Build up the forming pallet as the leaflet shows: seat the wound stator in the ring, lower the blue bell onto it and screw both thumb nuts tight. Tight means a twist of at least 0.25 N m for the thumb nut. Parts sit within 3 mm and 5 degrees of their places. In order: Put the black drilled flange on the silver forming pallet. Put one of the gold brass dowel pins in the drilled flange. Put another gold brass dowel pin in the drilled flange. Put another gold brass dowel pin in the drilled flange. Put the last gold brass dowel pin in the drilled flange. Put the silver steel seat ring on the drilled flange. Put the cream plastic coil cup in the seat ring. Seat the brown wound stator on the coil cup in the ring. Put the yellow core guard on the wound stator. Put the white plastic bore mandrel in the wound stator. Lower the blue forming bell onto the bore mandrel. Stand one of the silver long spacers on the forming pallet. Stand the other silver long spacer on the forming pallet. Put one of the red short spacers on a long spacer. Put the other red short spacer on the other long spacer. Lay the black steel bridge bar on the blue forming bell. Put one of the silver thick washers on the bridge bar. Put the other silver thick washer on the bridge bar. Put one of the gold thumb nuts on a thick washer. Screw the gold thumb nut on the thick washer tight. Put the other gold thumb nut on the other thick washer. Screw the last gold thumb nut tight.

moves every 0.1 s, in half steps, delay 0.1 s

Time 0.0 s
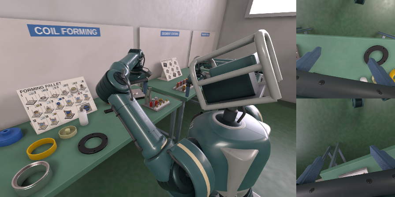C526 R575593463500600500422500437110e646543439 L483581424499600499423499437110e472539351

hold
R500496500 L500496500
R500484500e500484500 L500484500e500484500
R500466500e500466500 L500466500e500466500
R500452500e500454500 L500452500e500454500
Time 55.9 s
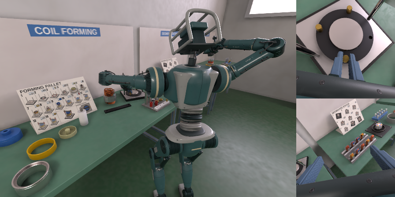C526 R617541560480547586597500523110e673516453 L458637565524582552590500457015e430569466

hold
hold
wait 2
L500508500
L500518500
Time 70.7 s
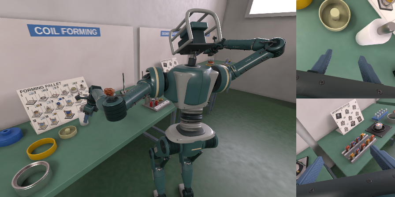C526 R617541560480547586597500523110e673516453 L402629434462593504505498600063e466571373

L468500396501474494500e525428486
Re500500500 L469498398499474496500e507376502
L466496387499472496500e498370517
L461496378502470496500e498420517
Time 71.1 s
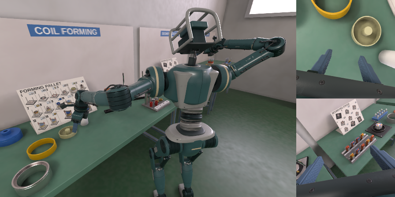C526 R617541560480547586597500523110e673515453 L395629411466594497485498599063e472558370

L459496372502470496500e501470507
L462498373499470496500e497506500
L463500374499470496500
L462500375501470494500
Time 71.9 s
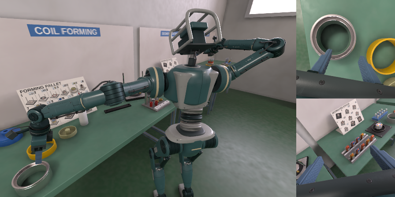C526 R617541560480547586597500523110e673516453 L379628358477596486445499583063e465555374

L482514441499486498500
L490512467499492498500
L496508488
hold
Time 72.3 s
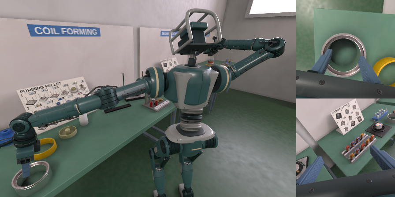C526 R617541560480547586597500523110e673516453 L376631346480597484437500577063e457562379

hold
hold
L505516504
L511534507
L509548508
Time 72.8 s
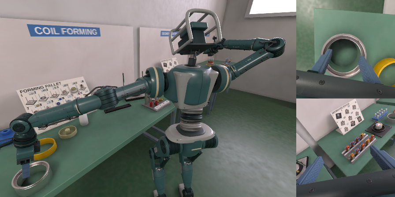C526 R617541560480547586597500523110e673516453 L376632347480597484437500578063e457563379

L504552505
L501544502e500530503
L500530500500500500540e500524503
L500516500500500500540
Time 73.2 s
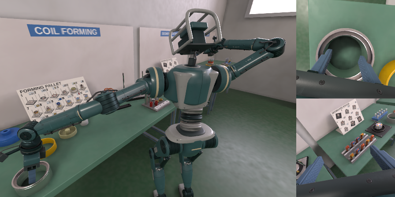C526 R617541560480547586597500523110e673516453 L377642348480597484437500578063e457568379

L500508500500500500540
L500502500500500500538
hold
hold
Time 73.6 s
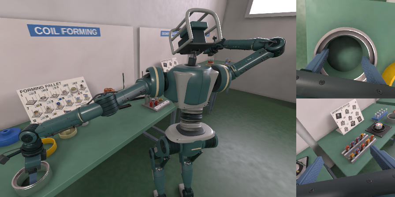C526 R617541560480547586597500523110e673515453 L377644348480597484437500578078e457570379

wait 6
L502498499
L500484500
L501464502
L500430500
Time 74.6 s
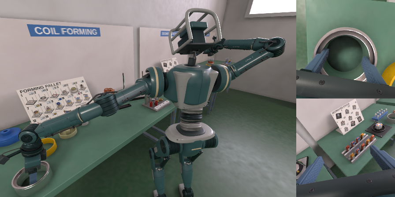C526 R616541560480547586597500523110e673515453 L377644348481597484437500578078e457569379

L501400502
L502378503
L503368508498502501500
L506364521498504501500e523430497
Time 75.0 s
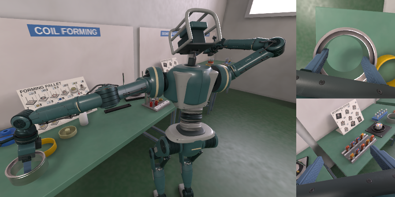C526 R616541560480547586597500523110e673515453 L377625348481597484437500578078e459559377

L512368539500506503500
L520382565500508503500
L524402583500510503500
L524434583500512500500
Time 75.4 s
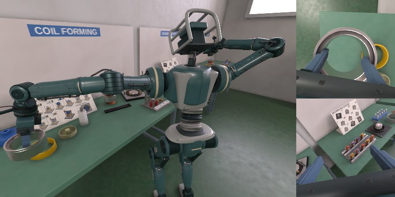C526 R616541560480547586597500523110e673516453 L380601358480597485441500581078e465545377

L521458570500510500500
L520474563501508502500e523520480
L520476565501508502500e517560469
L525480584500512503500e509568473
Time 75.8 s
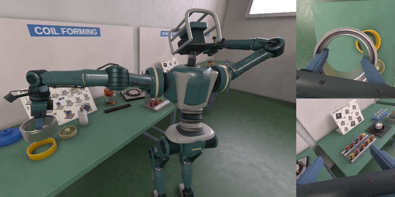C526 R616541560480547586597500523110e673516453 L384595373479597486447501585078e470539376

L532482610500516503500e505548484
L535486627501518502500e501522494
L536486629501518502500e491502505
L536488629501518502500e483492511
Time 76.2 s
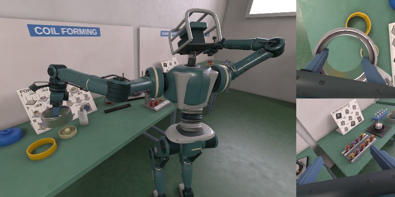C526 R616541560480547586597500523110e673516453 L390594396478597488457501590078e471550372

L536486629501518502500e474490515
L536488629501518502500e466490521
L536488629501518502500e458490527
L536488629501518502500e448494535
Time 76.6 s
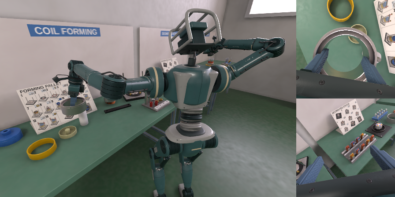C526 R616541560480547586597500523110e673516453 L397594422476597491468501595078e466548375

L538488627503518500500e443496541
L541488625503518500500e442490550
L544488625500518500500e438488558
L547488623500518500500e435498566
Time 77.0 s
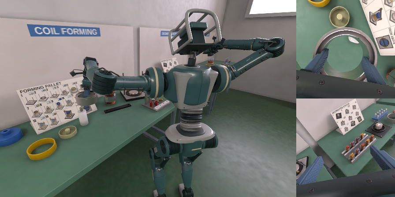C526 R616541560480547586597500523110e673516453 L405594449475597495481500598078e455547383

L550490623501518502500e432512573
L553488621501518502500e431524581
L556488618503518500500e433534593
L559488616503518500500e435550606
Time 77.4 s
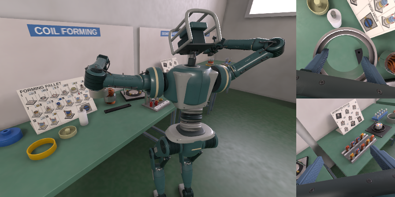C526 R616541560480547586597500523110e673516453 L415594474475597497493501600078e440548399

L562488614503518500500
L565488614503518500500
L564490609503518500500
L554488590503514500500e483552619
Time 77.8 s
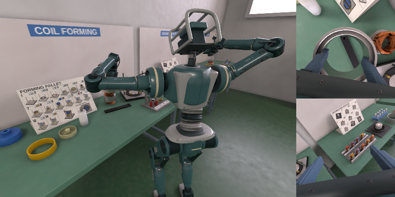C526 R616541560480547586597500523110e673516453 L428594498475597501506501600078e428562424

L543486568501512502500e495512585
L536484556501510502500e500492566
Re501506502 L539488561500510500500e504492570
L548488582502512499500e509490587
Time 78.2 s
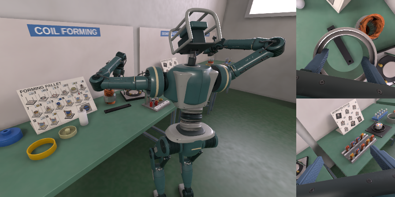C526 R616541560480547586597500523110e673515452 L436594513475597503514501599078e426568444

L561488602503516500500e518484605
Re500498500 L570486613503518500500e528466608
L570490613501518502500e537448603
L567492610501518502500e543442595
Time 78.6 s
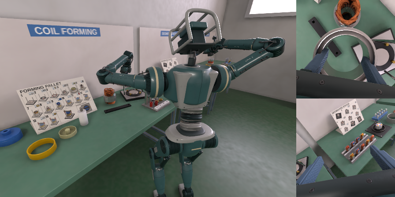C526 R616541560480547586597500523110e673515453 L449595535476597506525501597078e430565465

L566500608503518500500e550460591
L562522604503516500500e552488584
L558546594503514500500
L547572577502512499500
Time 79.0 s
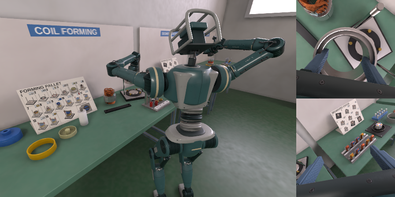C526 R616541560480547586597500523110e673516453 L461600558476597509537501593078e440558484

L536588556502510499500
L520594533
L512582516501504502500
L505558504
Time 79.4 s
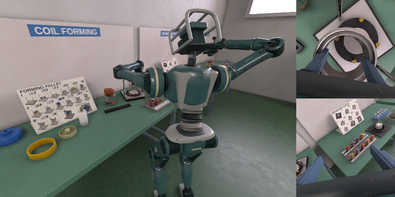C526 R616541560480547586597500523110e673516453 L468620569477597510542500591078e448566495

L503534500
L502508499
hold
hold
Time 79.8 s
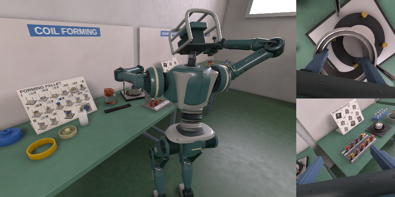C526 R616541560480547586597500523110e673516453 L468629569477597511543500590078e449571495

hold
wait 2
L494488512
L486488528
L480488543
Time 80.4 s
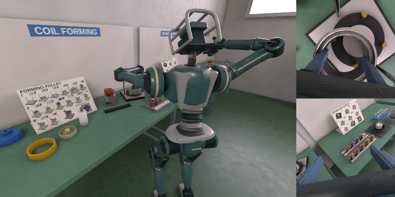C526 R616541560480547586597500523110e673516453 L468629570477597511543500590078e449571496

L479490549503500500500
L482494542
L486500531
L494506515
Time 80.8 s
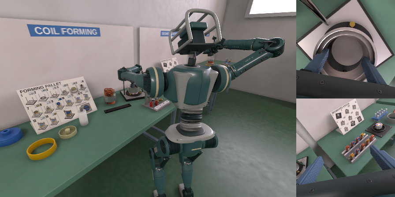C526 R616541560480547586597500523110e673516453 L463629579477597511543500590078e455571501

L501512504
L502510499
L502504499
L502500499
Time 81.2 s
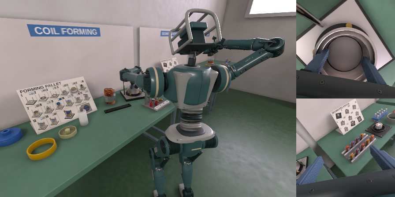C526 R616541560480547586597500523110e673516453 L462634582477597511543500590078e457573502

L503500498
L502502499
L502504499
hold
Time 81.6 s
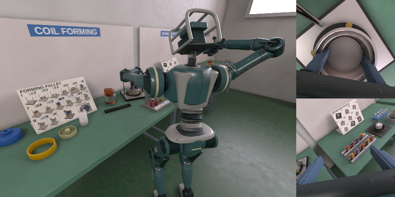C526 R616541560480547586597500523110e673516453 L462636582477597512543499590078e458574503

hold
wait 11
L502506499500500500490
hold
hold
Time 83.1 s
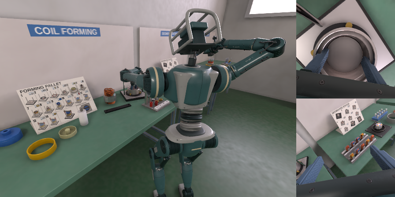C526 R617541560480547586597500523110e673516453 L462636582477597512543500590078e458574503

L499500498
hold
L499490498
L500474500
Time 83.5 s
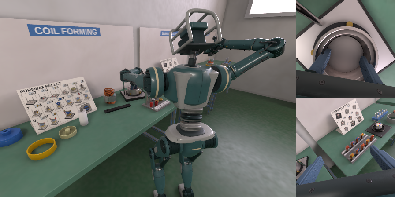C526 R617541560480547586597500523110e673516453 L462636581477597512543500590068e457575502

L500460500
L500456500
L499448498
L497440492
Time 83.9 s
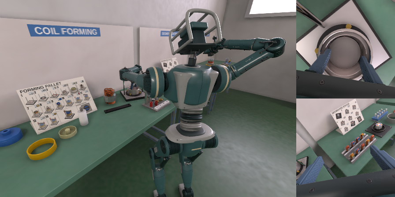C526 R617541560480547586597500523110e673516453 L462629581477596512543499590068e457571502

L484428477
L471420452500498500477
L455426426499496498500
L446444408499496498500
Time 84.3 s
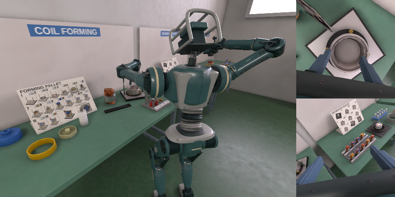C526 R617541560480547586597500523110e673516453 L459614576476596512542499591068e451565498

L439468398499496498500
L435484393498494497500e435490399
L436494391498494497500
L434500389498494497500
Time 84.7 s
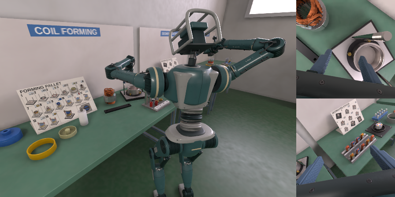C526 R617541560480547586597500523110e673516453 L447606556477597511539499592060e436562479

L434502389
L434502389497494500500
L436502391499494498500
L436500391498494497500
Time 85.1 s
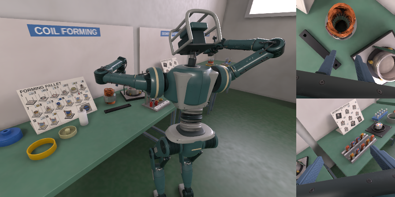C526 R617541560480547586597500523110e673516453 L433606532478597509536499593045e427563455

L436500391498494497500
L434502392
L434502392499496498500
L436500391499494498500
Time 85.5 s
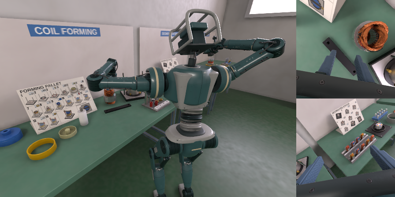C526 R617541560480547586597500523110e673516453 L419606509479597508532499595045e427565431

L436500391499494498500
L436500391499494498500
Re500498500 L436500391499494498500e534512423
L436500391499494498500
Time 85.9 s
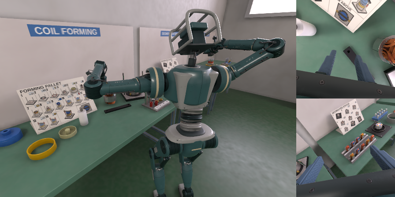C526 R617541560480547586597500523110e673516453 L406606486480598507528499596045e432566410

L436500391
L436500391497496500500
L436502391497494500500e528508461
L437506392499494498500
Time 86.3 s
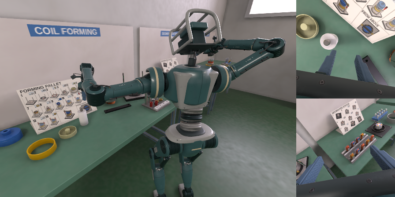C526 R617541560480547586597500523110e673516453 L392606463481598506525499597045e440568396

L438516394499494498500
L438530396499494498500
L445554406e515512483
L453578420498496501500e513520487
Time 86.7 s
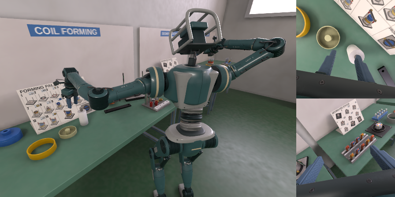C526 R617541560480547586597500523110e673515453 L379609440483598504521500598045e445569390

L465590441
L479592466500498500500
L491580485
L495556494
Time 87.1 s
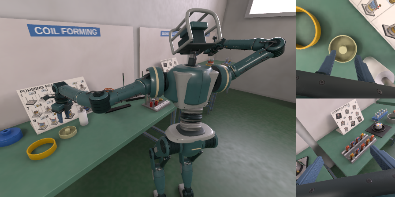C526 R617541560480547586597500523110e673515453 L371627427483599504519500598045e446572389

L497530500
L500512503e501512502
L501502502e500506500
Le503504498
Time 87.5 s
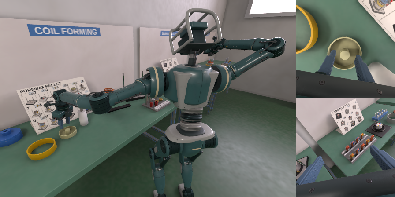C526 R617541560480547586597500523110e673515453 L371635426483599504519500598045e446574389

hold
hold
L500504500
L504518499
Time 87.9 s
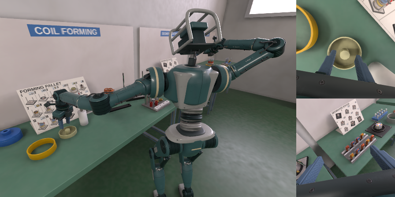C526 R617541560480547586597500523110e673516453 L371635426483599504519500598045e446575389

L509534498
L507548499
L504552499
L500542500
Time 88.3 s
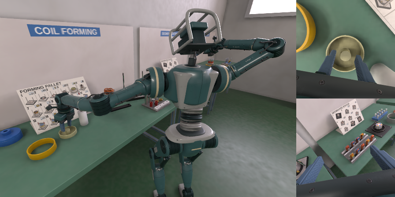C526 R617541560480547586597500523110e673516453 L372642426483599504519500598045e446576389

L500528500
L500514500498500501500
hold
hold
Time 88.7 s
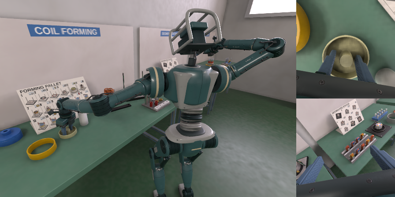C526 R617541560480547586597500523110e673516453 L372648426483599503519500598045e446577390

L500500500500500500460
L500500500500500500460
L500500500500500500460
hold
